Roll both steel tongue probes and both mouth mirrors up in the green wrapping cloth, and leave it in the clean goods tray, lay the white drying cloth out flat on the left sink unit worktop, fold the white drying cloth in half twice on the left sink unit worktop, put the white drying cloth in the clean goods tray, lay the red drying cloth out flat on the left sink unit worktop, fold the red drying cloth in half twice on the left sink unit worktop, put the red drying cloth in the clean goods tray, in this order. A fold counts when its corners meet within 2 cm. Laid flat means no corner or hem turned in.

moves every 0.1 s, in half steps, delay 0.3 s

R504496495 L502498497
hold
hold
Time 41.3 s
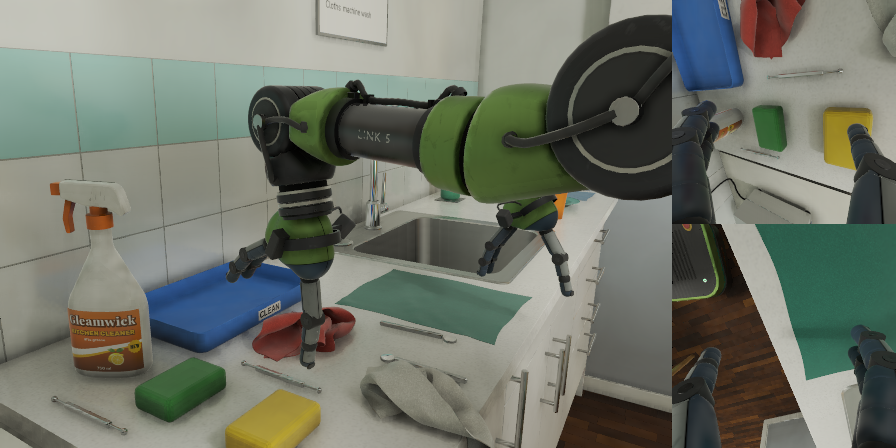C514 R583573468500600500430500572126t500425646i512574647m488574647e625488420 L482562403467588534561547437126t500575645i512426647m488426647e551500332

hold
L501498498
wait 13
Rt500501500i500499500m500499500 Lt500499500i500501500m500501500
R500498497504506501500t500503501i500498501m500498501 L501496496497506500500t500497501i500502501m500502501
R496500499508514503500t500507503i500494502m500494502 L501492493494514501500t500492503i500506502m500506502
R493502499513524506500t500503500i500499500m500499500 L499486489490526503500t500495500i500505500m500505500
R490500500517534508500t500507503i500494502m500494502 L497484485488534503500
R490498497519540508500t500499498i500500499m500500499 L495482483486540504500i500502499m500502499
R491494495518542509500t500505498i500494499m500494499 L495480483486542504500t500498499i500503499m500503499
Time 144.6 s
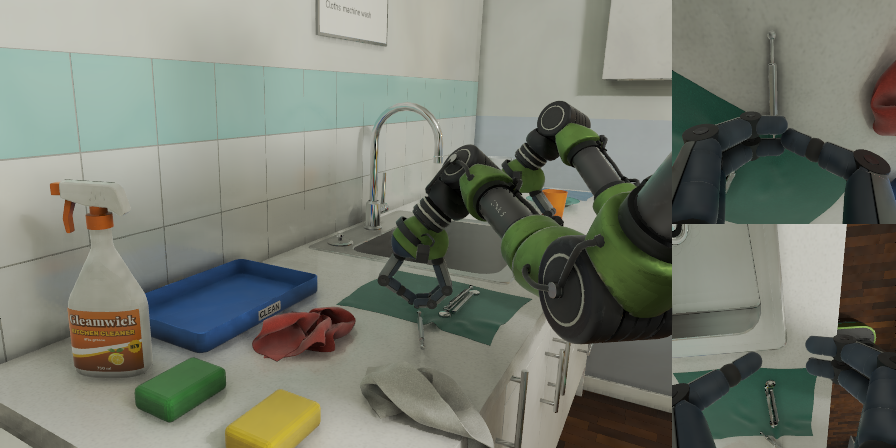C514 R597567521501600500585499447039t500471630i512527631m488527631e628554438 L538583461496600500404496526000t500506624i512495627m488495627e568540372

Lt500499500i500501500m500501500
Lt500495497i500504498m500504498
Lt500493495i500506497m500506497
L504500495500498500500t500495497i500504498m500504498
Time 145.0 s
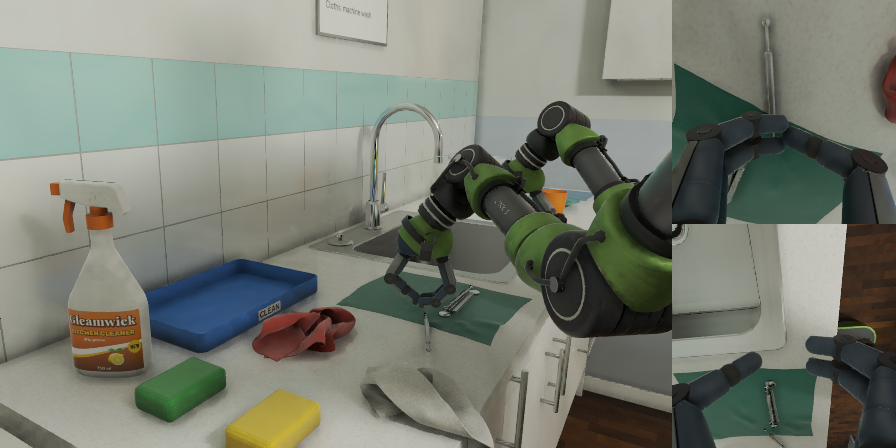C514 R596567521501600500585499447039t500471630i512527631m488527631e628554438 L536583459496600500403496522000t500507629i512495630m488495630e567541370

L507504488500496500500t500499499i500500499m500500499
L509508479502492501500t500509502i500491501m500491501
L514512470503488500500t500506502i500495501m500495501
L515516468503486500500t500510502i500490501m500490501
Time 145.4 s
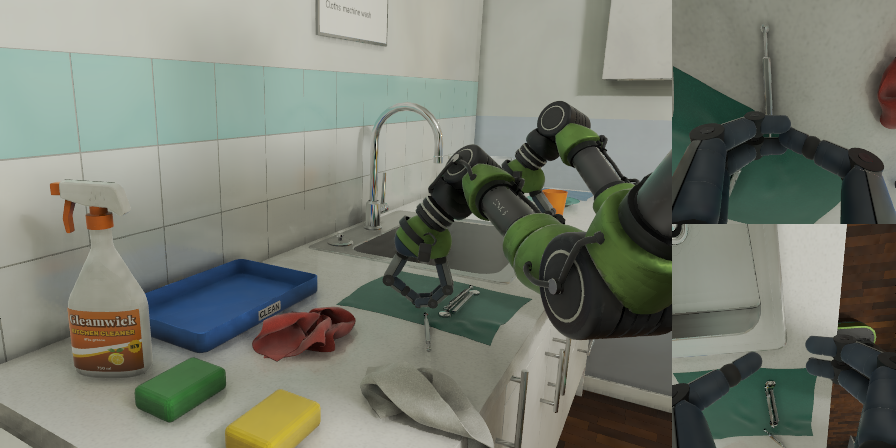C514 R597567521500600500585499447039t500471630i512527631m488527631e628554438 L536583458496600500402496521000t500504628i512497629m488497629e567542370

L514522470500486500500t500507501i500492501m500492501
L510522477500490500500t500506500
L508522483
L505516491
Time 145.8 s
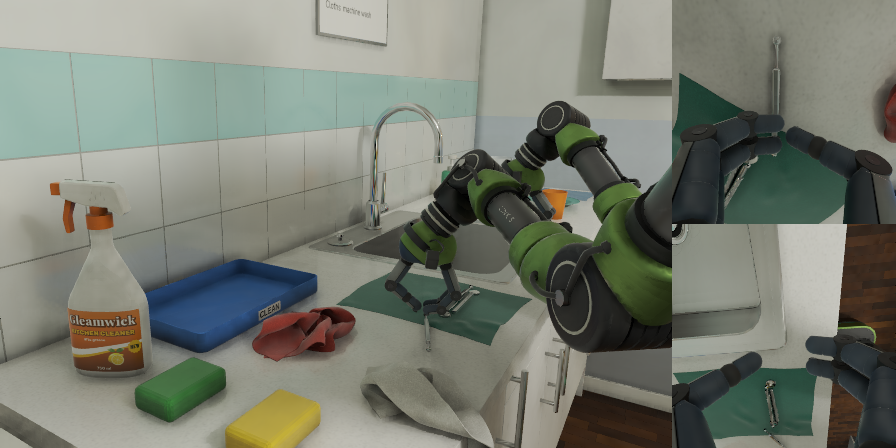C514 R597567521501600500585499447039t500471630i512527631m488527631e628554438 L538586454496600501401496515006t500513630i512489630m488489630e568544366

L502508494
hold
hold
hold
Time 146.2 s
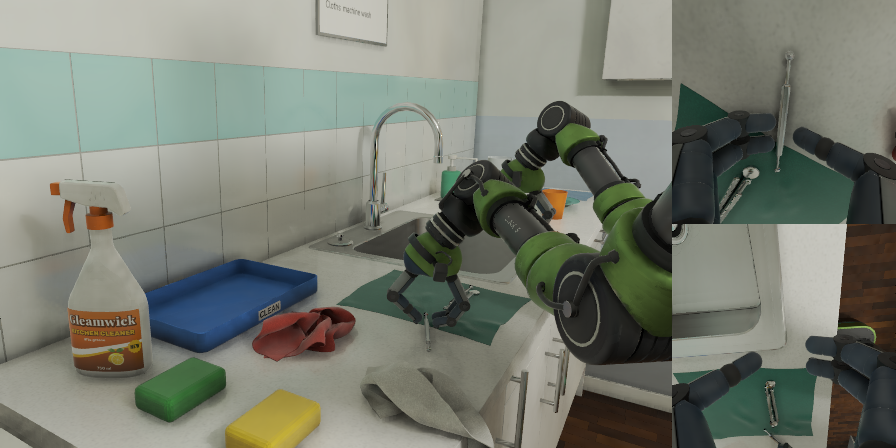C514 R597567521501600500585499447039t500471630i512527631m488527631e628554438 L539589452496600500401496511016t500517629i512484631m488484631e569545364

L501506496
L501512496500502500500
L501516496
L501516496
hold
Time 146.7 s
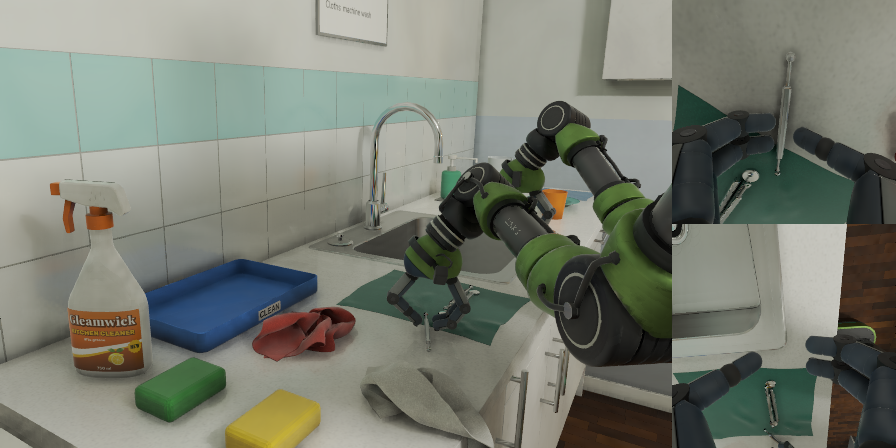C514 R597567521501600500585499447039t500471630i512527631m488527631e628554438 L539590452496600500401496512016t500517629i512484631m488484631e569545364

hold
hold
hold
L501500498
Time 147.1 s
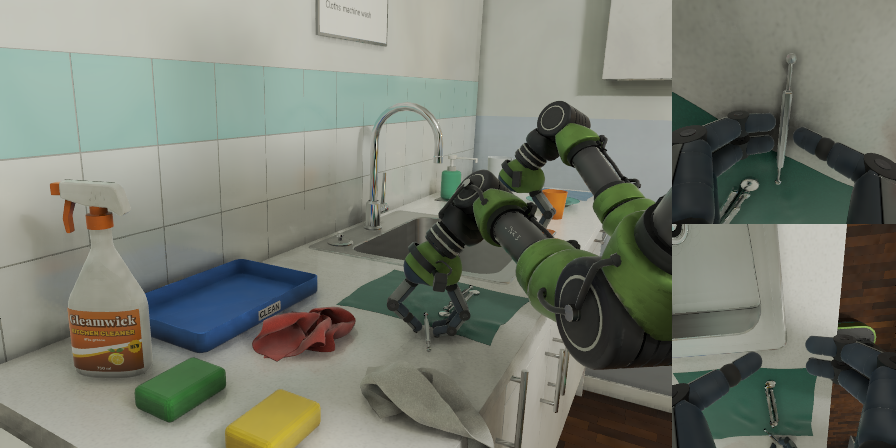C514 R597567521501600500585499447039t500471630i512527631m488527631e628554438 L539592452496600500401496512016t500517629i512484631m488484631e569546364

L501504498
L501508498
hold
hold
L501502496
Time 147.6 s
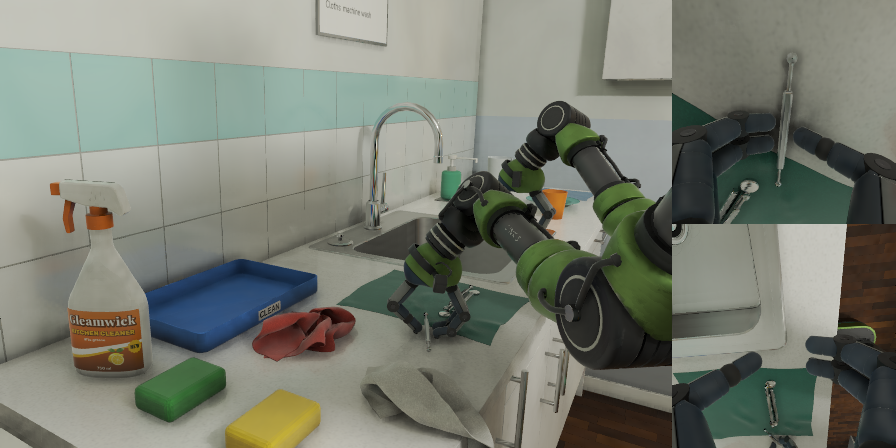C514 R597567521501600500585499447039t500471630i512527631m488527631e628554438 L539593452496600500401496512016t500517629i512484631m488484631e569545364

hold
L501504496500498500500
Lt500500501
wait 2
Lt500496501i500504500m500504500
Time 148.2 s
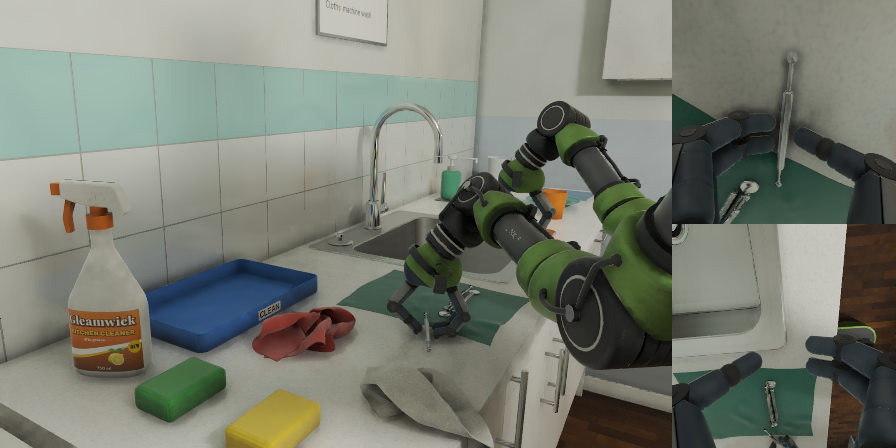C514 R597567521501600500585499447039t500471630i512527631m488527631e628554438 L539593452496600501401496512016t500517629i512484630m488484631e569546364

Lt500495500i500505500m500505500
hold
Lt500495500i500505500m500505500
L502504497t500496500i500505500m500505500
Lt500501500i500500501m500501500
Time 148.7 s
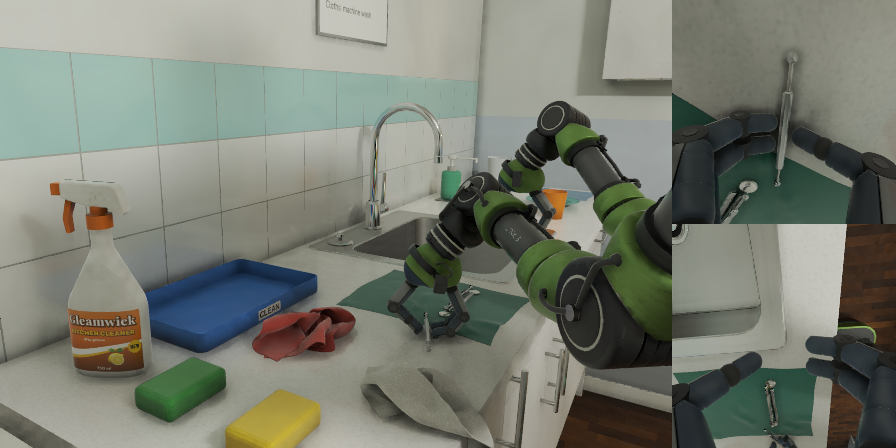C514 R597567521501600500585499447039t500471630i512527631m488527631e628554438 L539593452496600501401496511009t500513629i512488630m488488631e569545364

Lt500499499i500501499m500501499
Lt500497498i500502498m500502498
Lt500496497
Lt500496498m500503499
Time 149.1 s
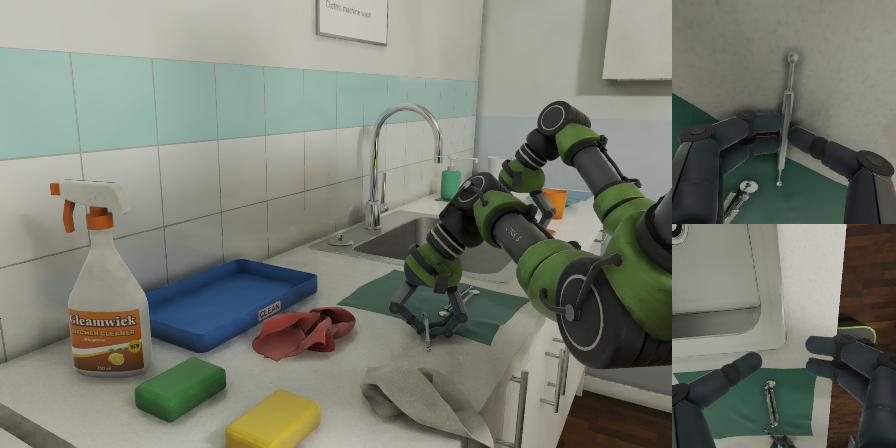C514 R597567521500600500585499447039t500471630i512527631m488527631e628554438 L539593452496600501401496511005t500512629i512490631m488490631e569545364

hold
Li500502499
hold
hold
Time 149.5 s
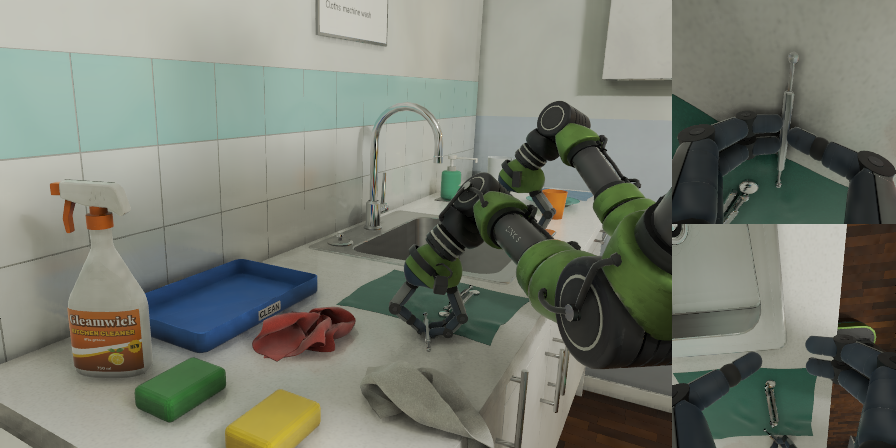C514 R597567521501600500585499447039t500471630i512527631m488527631e628554438 L539593452496600501401496512004t500511628i512490630m488490630e569545364

L501498496
L501490496
L501478496
L501466498500502500500
L507462508500506500500
L515466520500510500500
L527472537500518500500
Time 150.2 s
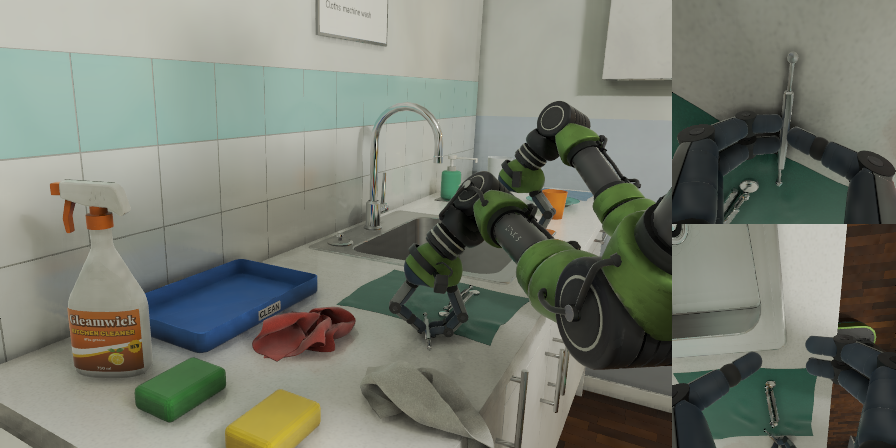C514 R597567521501600500585499447039t500471630i512527631m488527631e628554438 L539592452496600500401496512004t500511628i512490630m488490630e569545364

L537480553502526501500
L548488566502534501500
L554494576502538501500
L556496580500540500500
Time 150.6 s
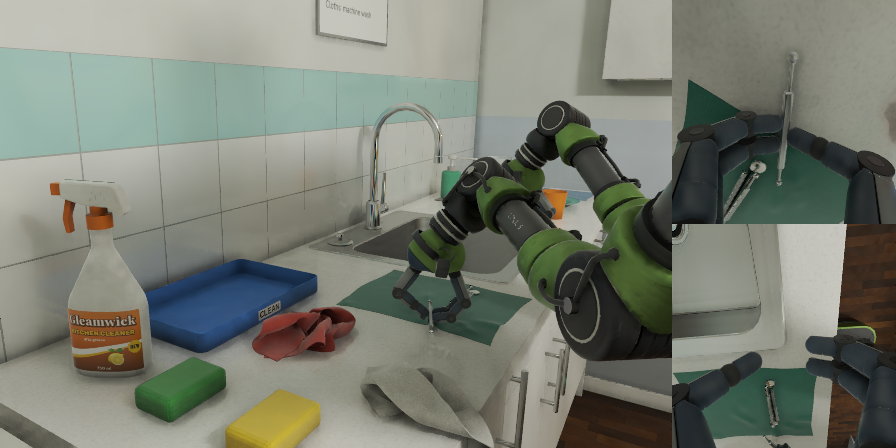C514 R597567521501600500585499447039t500471630i512527631m488527631e628554438 L542587456496600501402496518004t500511628i512490630m488490630e570543368

L558496581501540498500
L556498577501536498500
L551502571503530500500
L544504560
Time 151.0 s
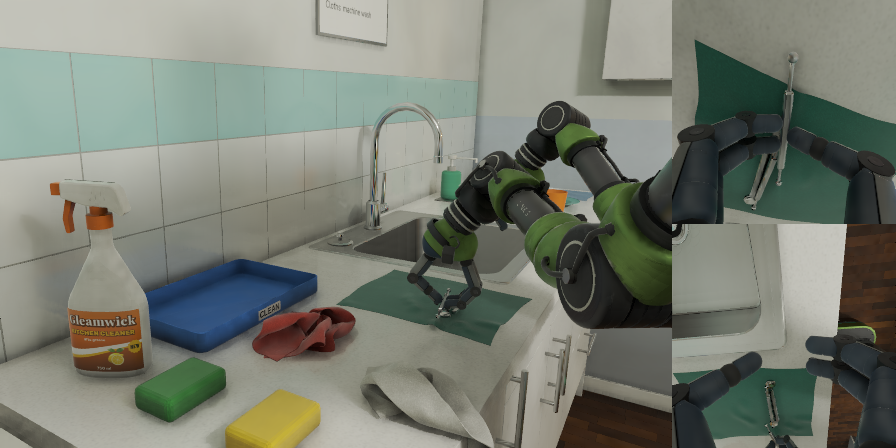C514 R597567521501600500585499447039t500471630i512527631m488527631e628554438 L550586468496600501408496538004t500511628i512490630m488490631e573537376

L534506547503510500500
L525506530
L515508517
hold
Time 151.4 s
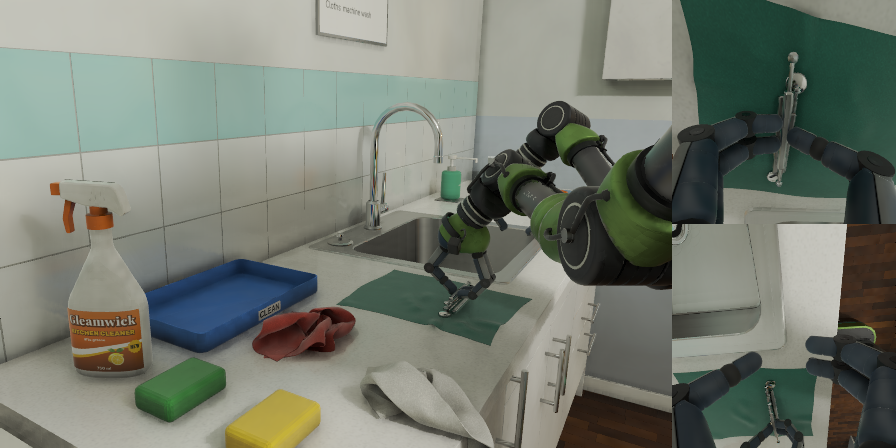C514 R597567521501600500585499447039t500471630i512527631m488527631e628554438 L558587480496600502415496552004t500511628i512490630m488490631e575530384

hold
hold
Lt500497499m500503497
hold
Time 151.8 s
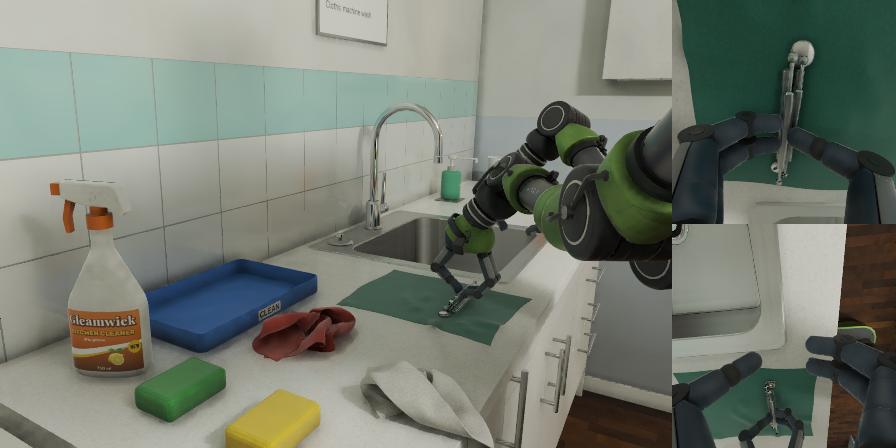C514 R597567521501600500585499447039t500471630i512527631m488527631e628554438 L561588483497600502415496553004t500511628i512490630m488490631e576527386

hold
L501500496
hold
L502500497
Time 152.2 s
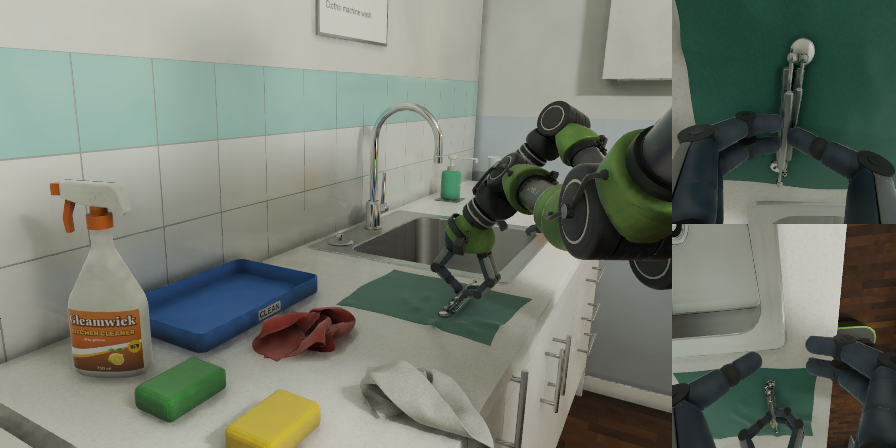C514 R597567521501600500585499447039t500471630i512527631m488527631e628554438 L561588483497600503415496553004t500511629i512490630m488490630e576527386

Lm500502499
Lt500499500i500501500m500501500
Lt500501500i500499500m500499500
Lt500502500i500498500m500498500
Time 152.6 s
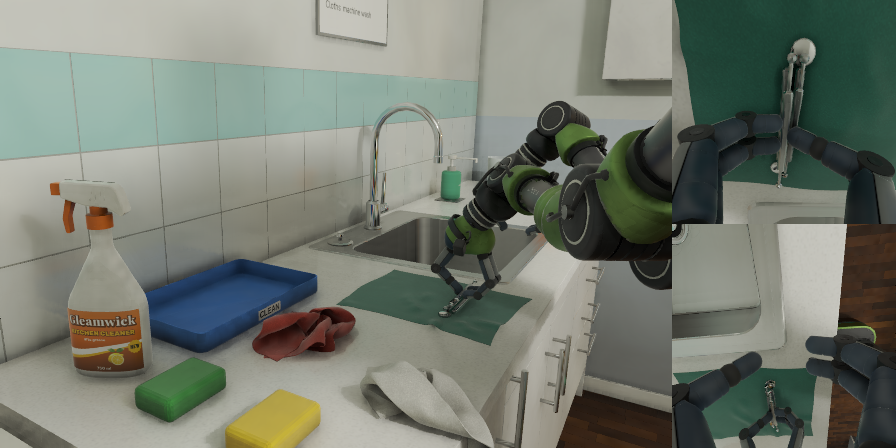C514 R597567521501600500585499447039t500471630i512527631m488527631e628554438 L561588483497600503415496553004t500511629i512490630m488490629e576527386

Lt500503500i500497500m500497500
Li500497500
Lm500498500
Lt500501500i500498500m500498500
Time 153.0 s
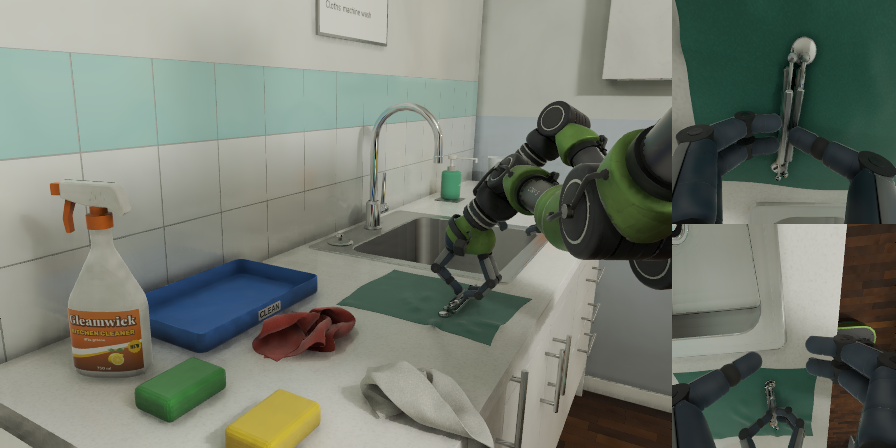C514 R597567521501600500585499447039t500471630i512527631m488527631e628554438 L561588483497600503415496553008t500513629i512489630m488488630e576527386

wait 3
R494500482 L501488496t500502500i500498500m500498500
R484502465500498500500 L499476494t500504500i500496500m500496500
R472506442500496500500 L498462486
R462508422 L494454475t500504500i500496500m500496500
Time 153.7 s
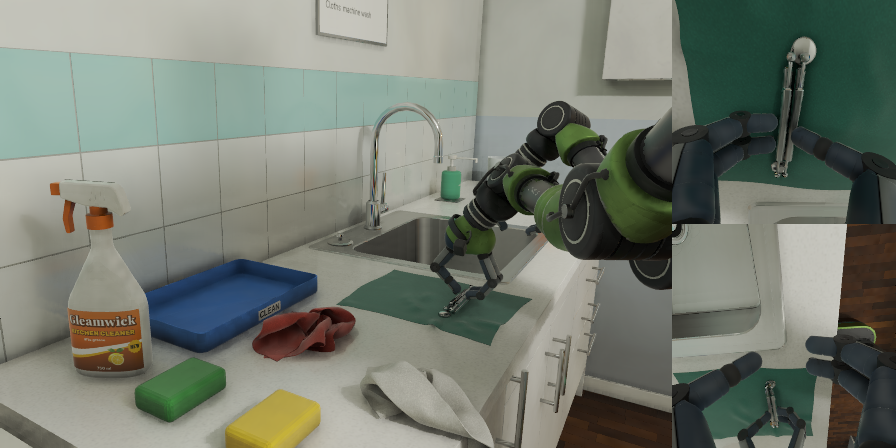C514 R597567521501600500585499447039t500471630i512527631m488527631e628554438 L561588483497600503415496553012t500515629i512486630m488486630e576527386

R457510410500496500500 L487458449498502499500t500503500i500497500
R455510406500494500500 L479468420t500504500i500496500m500496500
R453510404 L474476398498504499500
R453510404500494500500 L472482386497504498500t500504500i500496500m500495500
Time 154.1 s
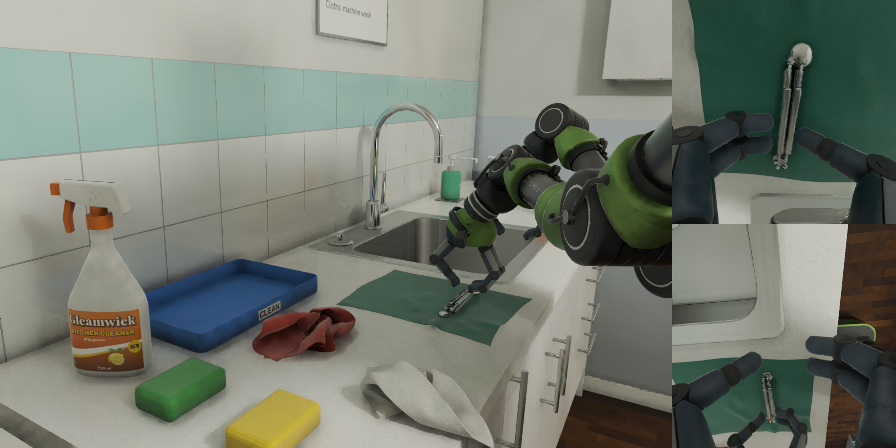C514 R592569512501600500586499448039t500471630i512527631m488527631e628556429 L561583481497600503415496553021t500520629i512482630m488482630e576531382

R453512404 L471484382497504498500t500504500i500496500
R455512406499494502500 L469486381497504498500t500504500i500496500m500496500
R455512406 L469488381497504498500t500504500i500496500m500497500
R455510408500494503500 L471488382497504498500t500503500i500496500m500496500
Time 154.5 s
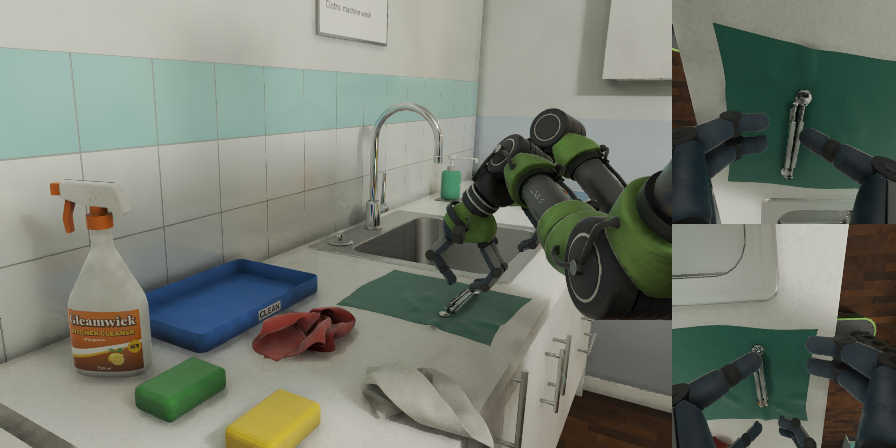C514 R584571497501600500587499451039t500471630i512527631m488527631e630558419 L556579466498600502416497555029t500524629i512478630m488477630e573543368

R462508419 L475490399
R470506435 L480490418
R482504458500498500500 L488494450497502500500
hold
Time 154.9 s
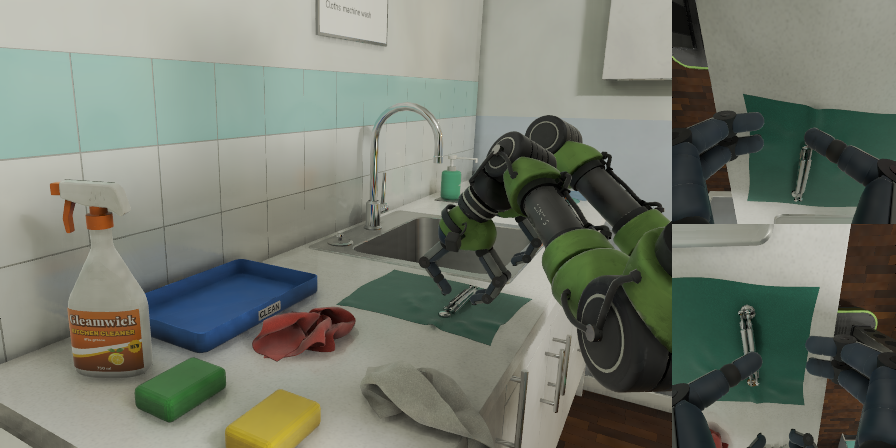C514 R576573482500600500588500453039t500471630i512527631m488527631e633559410 L551577447499600501418499557038t500528629i512473630m488473630e572551354

hold
hold
L500498497
hold
